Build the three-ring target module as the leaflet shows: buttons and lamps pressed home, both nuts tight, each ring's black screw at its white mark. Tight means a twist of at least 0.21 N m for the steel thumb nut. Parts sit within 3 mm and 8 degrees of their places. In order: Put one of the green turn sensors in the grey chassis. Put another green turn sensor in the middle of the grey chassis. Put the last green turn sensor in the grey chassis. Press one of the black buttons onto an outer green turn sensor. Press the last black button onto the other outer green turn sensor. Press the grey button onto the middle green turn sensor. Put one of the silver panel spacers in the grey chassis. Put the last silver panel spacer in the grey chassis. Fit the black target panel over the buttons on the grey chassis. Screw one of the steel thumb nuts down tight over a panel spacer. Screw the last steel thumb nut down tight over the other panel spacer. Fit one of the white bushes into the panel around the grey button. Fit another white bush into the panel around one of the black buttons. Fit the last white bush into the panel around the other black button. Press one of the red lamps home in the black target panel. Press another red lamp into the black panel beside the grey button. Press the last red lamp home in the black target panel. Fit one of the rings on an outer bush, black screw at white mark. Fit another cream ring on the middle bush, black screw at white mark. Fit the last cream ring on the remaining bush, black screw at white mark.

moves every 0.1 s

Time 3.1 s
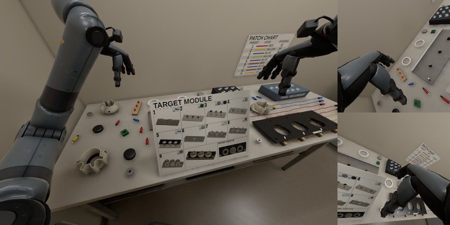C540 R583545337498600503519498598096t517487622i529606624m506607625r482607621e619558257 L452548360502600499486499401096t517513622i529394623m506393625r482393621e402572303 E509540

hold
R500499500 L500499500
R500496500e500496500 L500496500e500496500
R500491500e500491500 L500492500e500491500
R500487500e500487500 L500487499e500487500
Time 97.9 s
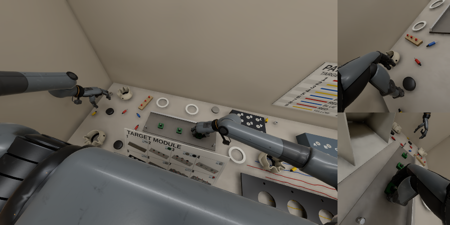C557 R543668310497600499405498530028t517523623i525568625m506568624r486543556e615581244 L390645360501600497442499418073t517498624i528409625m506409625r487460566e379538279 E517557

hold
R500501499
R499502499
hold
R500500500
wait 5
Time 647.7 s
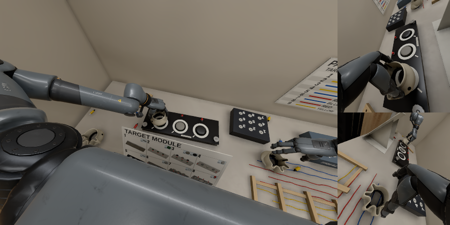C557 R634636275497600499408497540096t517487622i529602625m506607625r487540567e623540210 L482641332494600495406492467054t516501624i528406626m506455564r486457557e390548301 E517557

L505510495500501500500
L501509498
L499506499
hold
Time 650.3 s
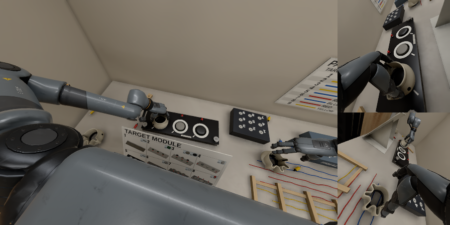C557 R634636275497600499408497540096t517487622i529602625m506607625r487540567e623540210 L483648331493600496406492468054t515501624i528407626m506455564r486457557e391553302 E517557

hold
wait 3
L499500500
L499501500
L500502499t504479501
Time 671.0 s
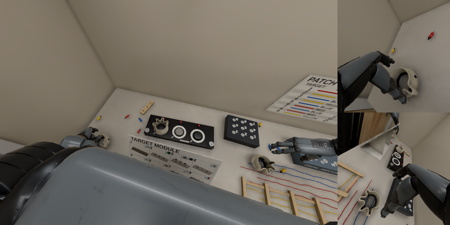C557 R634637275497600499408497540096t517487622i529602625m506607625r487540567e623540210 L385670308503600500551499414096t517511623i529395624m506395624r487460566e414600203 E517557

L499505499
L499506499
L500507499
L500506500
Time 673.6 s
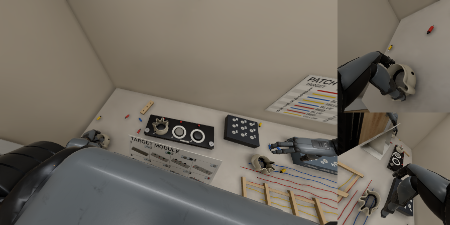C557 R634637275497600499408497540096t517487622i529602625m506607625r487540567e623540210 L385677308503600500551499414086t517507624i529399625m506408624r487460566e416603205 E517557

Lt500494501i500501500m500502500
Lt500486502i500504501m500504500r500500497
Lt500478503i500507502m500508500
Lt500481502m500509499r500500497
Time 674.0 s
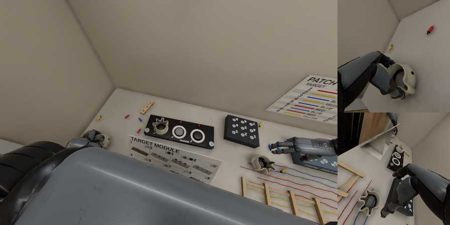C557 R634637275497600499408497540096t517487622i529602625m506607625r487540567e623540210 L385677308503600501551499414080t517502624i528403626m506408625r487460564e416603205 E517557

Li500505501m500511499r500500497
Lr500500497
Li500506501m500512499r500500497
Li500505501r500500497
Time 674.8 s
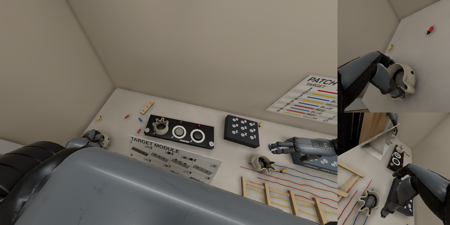C557 R634637275497600499408497540096t517487622i529602625m506607625r487540567e623540210 L385677308503600500551499414079t517501625i528404626m506407625r487459558e416602205 E517557

L500496500r500499499
L500495500
L500494500e496497498
L499494500
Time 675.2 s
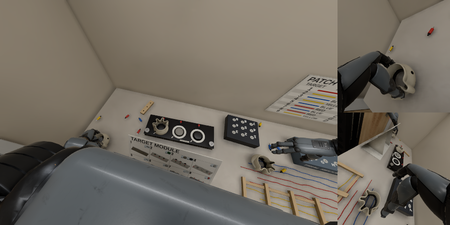C557 R634637275497600499408497540096t517487622i529602625m506607625r487540567e623540210 L385675308503600501551499414079t517501625i528404626m506407625r487458557e415601204 E517557

L500494499
hold
L500498500
hold
hold
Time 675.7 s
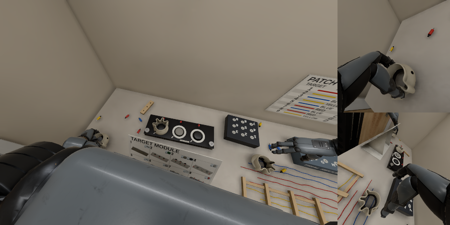C557 R634637275497600499408497540096t517487622i529602625m506607625r487540567e623540210 L385673308503600500551499414079t517501625i528404626m506407625r487458557e415600203 E517557

L500498500
L500490501
L500481503
L502474507500502500500
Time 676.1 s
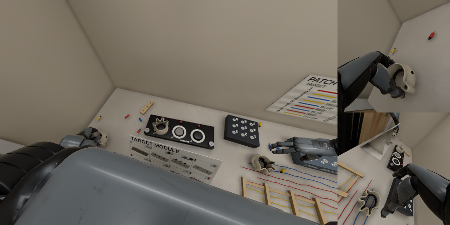C557 R634637275497600499408497540096t517487622i529602625m506607625r487540567e623540210 L385668309503600501551499414079t517501625i528404626m506407625r487458557e414599203 E517557

L505472510500505500500
L506477512500509500500
L507484514500512500500
L508490517500514500500
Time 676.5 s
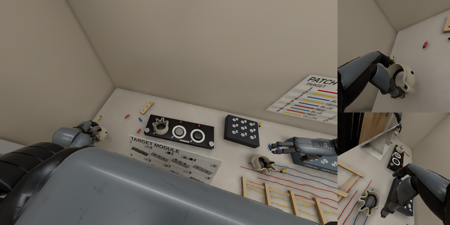C557 R634637275496600499408497540096t517487622i529602625m506607625r487540567e623540210 L387659314502600500540499408079t517501625i528404626m506407625r487458557e406594204 E517557

L509495519500516500500
L510496519500517500500
L510495519500517500500
L509495518500516500500
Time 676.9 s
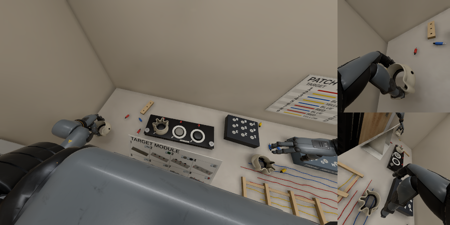C557 R634637275497600499408497540096t517487622i529602625m506607625r487540567e623540210 L392657323502600499512499401079t517501625i528404626m506407625r487458557e394589211 E517557

L508495518500516499500e472480522
L508495518500517499500
L509495518500517500500
L509494519501516500500
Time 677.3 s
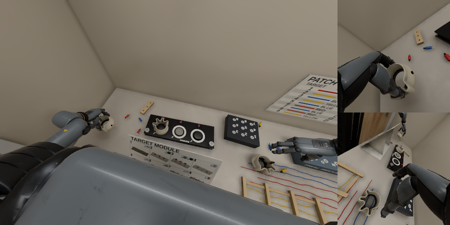C557 R634636275497600499408497540096t517487622i529602625m506607625r487540567e623540210 L396655331502600499487499401079t517501625i528404626m506407625r487458557e383580222 E517557

L510494518501516500500
L513494516500517500500
L515496513500517499500
L520497510500516499500
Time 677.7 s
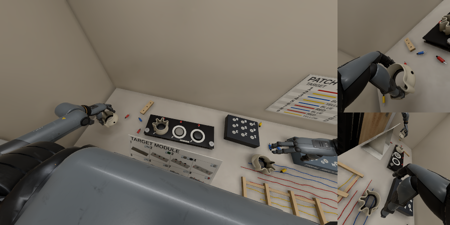C557 R634636275497600499408497540096t517487622i529602625m506607625r487540567e623540210 L402653338502600499462499408079t517501625i528404626m506407625r487458557e375570235 E517557

L524497508500516500500
L527497506500517500500
L530498504500517500500
L531497505500516500500
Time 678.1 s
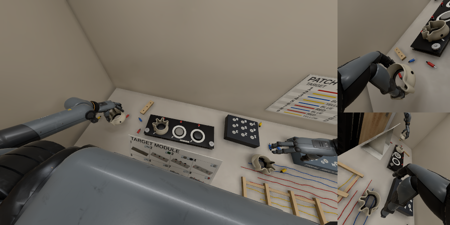C557 R634636275497600499408497540096t517487622i529602625m506607625r487540567e623540210 L412652340501600498442499418079t517501625i528404626m506407625r487458557e373564247 E517557

L530497504500516500500
L529497504500517499500
L530497503500517499500
L530497504500517500500
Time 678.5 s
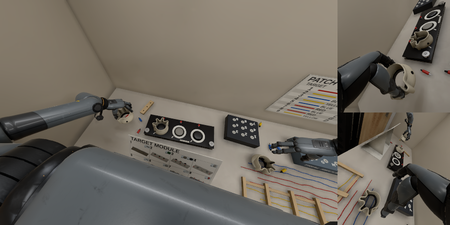C557 R634636275497600499408497540096t517487622i529602625m506607625r487540567e623540210 L427651342501600498421499438079t517501625i528404626m506407625r487458557e373562258 E517557

L530497504500517500500
L530497504500517499500
L528497504499516499500
L528497503499516500500
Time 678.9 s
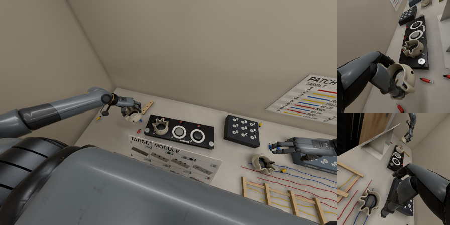C557 R634636275497600499408497540096t517487622i529602625m506607625r487540567e623540210 L440650344500600497408499460079t517501625i528404626m506407625r487458557e375567267 E517557

L530497501500516500500
L533497497500517500500
L535498493500517500500
L537498490500516499500t501486501i500504501r500499499
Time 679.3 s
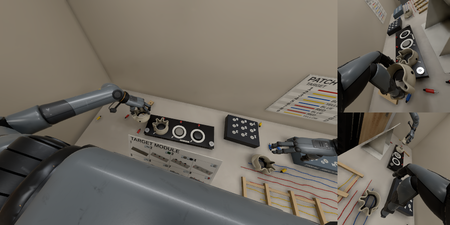C557 R634636275497600499408497540096t517487622i529602625m506607625r487540567e623540210 L453649343499600497402499482079t517501625i528404626m506408625r487458557e379574274 E517557

L538498489500516499500
L539499488500517500500
L540499489500517500500
L540499489500516500500
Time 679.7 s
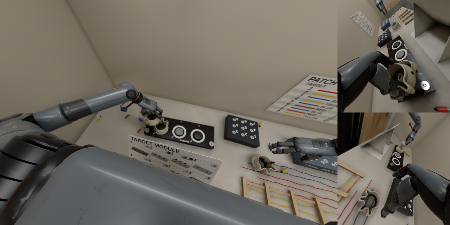C557 R634636275497600499408497540096t517487622i529602625m506607625r487540567e623540210 L472649337499600498401499511079t517501624i528403626m506408625r486457556e386582282 E517557

L539499488500516499500
L539500488500516499500
L538500489500516500500
L539501487501516500500
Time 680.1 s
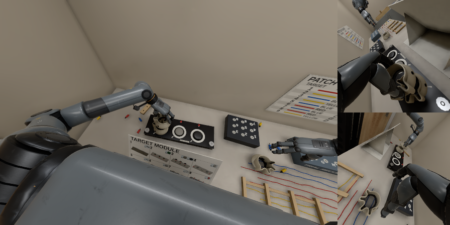C557 R634636275497600499408497540096t517487622i529602625m506607625r487540567e623540210 L490649332498600498407499536079t517501624i528403626m506408625r486457556e396589291 E517557

L540502487501515500500
L542503486501514500500
L541505486501513501500
L535511488501511501500
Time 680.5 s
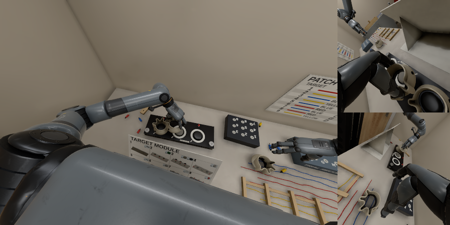C557 R634636275497600499408497540096t517487622i529602625m506607625r487540567e623540210 L507651326497600500416497555079t517501624i528403626m506408625r486457556e410596300 E517557

L527517490501509500500
L516522494501505499500
L507524497501502499500
L502520499500501500500
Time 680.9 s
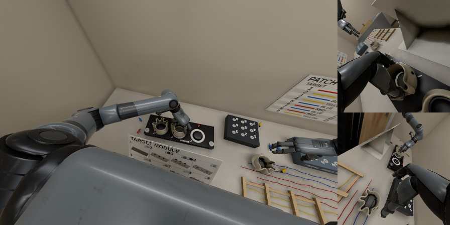C557 R634636275497600499408497540096t517487622i529602625m506607625r487540567e623540210 L514661324497600501420497561079t517501624i528403626m506408625r486457556e419600301 E517557

L501514500
L500507501
hold
hold
hold
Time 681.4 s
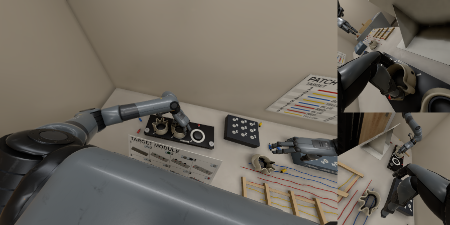C557 R634636275497600499408497540096t517487622i529602625m506607625r487540567e623540210 L514664324497600501420497561079t517501624i528403626m506408625r486457556e420601301 E517557

hold
L500500500
L500501500
hold
L499501500
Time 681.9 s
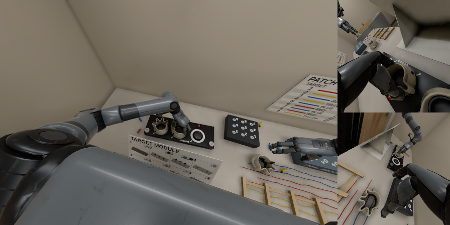C557 R634636275497600499408497540096t517487622i529602625m506607625r487540567e623540210 L514664324497600501420497561079t517501624i528403626m506408625r486457556e420601301 E517557

L499501499
L499501499
L500502500
hold
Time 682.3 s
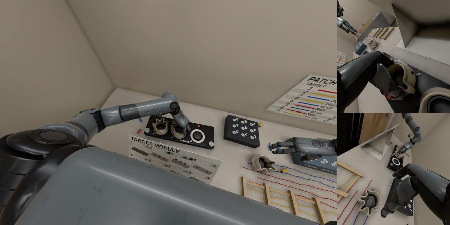C557 R634636275497600499408497540096t517487622i529602625m506607625r487540567e623540210 L514665324497600501420497561079t517501624i528403626m506408625r486457556e420601301 E517557

L500501500
L500501499t499485502i501505501
L500501499i501505501
L500501500t500485501i501504500
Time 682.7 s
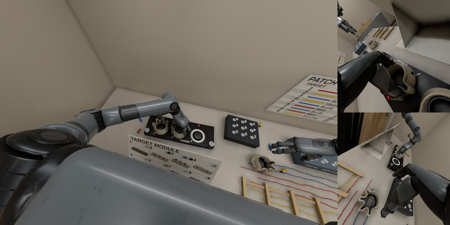C557 R634636275497600499408497540096t517487622i529602625m506607625r487540567e623540210 L514666324497600501420497561079t516502625i528404627m506408625r486457556e421602301 E517557

Li501503500
L500501501i501503500
L500502500i501502500
Li501502501
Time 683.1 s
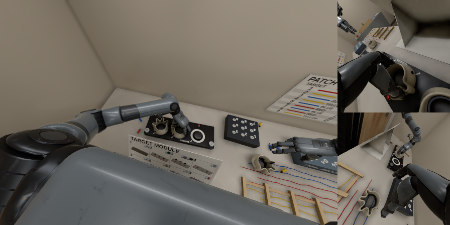C557 R634636275497600499408497540096t517487622i529602625m506607625r487540567e623540210 L514666324497600501420497561078t516501624i528405626m506408625r486457556e421602300 E517557

L499501500
L499501500i501503501
L499502500i501504501
L499503500i501504501
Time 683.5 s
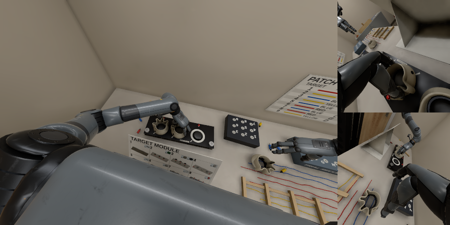C557 R634636275497600499408497540096t517487622i529602625m506607625r487540567e623540210 L514667324497600501420497560079t516501624i528404626m506408625r486457556e421602301 E517557

L500500500i501504501
Li501505501m499512500
Li501505501m499512500
Li501504501
L499500500i501504501m499512499
Li501504501m499512499
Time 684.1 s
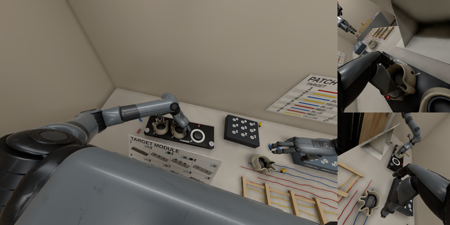C557 R634636275496600499408497540096t517487622i529602625m506607625r487540567e623540210 L514667324497600501420497560079t516501624i528404626m506408625r486457556e421602300 E517557

Li501505501m499512499
L499501500i501505501m499512499
Li501504501m499512499
L499502500t501485502i501504501m499512499
L500502499i501504501m499512499
Li501505501m499512499
L499502499t502485501i501505501m499511499
Li501504501m499511499
hold
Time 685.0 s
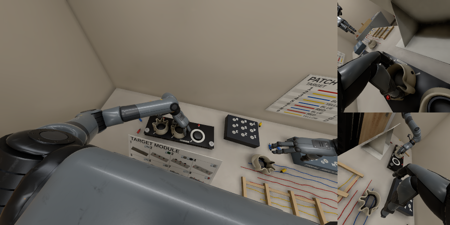C557 R634636275497600499408497540096t517487622i529602625m506607625r487540567e623540210 L514667324497600501420497561079t516501624i528404626m506408625r486457556e421602300 E517557

hold
L499503499i501505501m499512499
hold
L499502500
Li501504501m499511499
Li501503501m499512499
Li501504501m499512499
Li501505501m499511499
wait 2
Li501504501m499512499
Li501504501m499512499
Li501504501m499512499
L500502499i501505501m499511499
Li501505501m499511499
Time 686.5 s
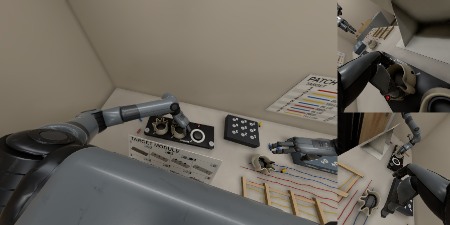C557 R634636275497600499408497540096t517487622i529602625m506607625r487540567e623540210 L514667324497600501420497561079t516501624i528403626m506408625r486457556e421602301 E517557

L500502500t502485502i501504501m499511499
L500501500i501504501m499512499
Li501504501m499512499
L500500499i501505501m499511499
